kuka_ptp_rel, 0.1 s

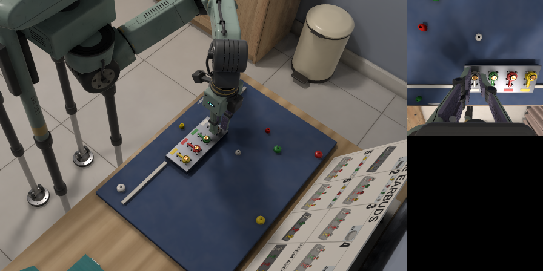R joints -75 107 62 117 -119 -105 -49, 587 73 57, 0 0 -100, -2 -100 0, 17. Torso joints 605. Base. Camera 932 -541 1006, -30 49 -82, 78 62 8

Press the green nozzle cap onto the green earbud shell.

PTP_REL {A1 0.11, A2 0.41, A3 -0.56, A4 -0.63, A5 -0.52, A6 -0.51, A7 0.09}
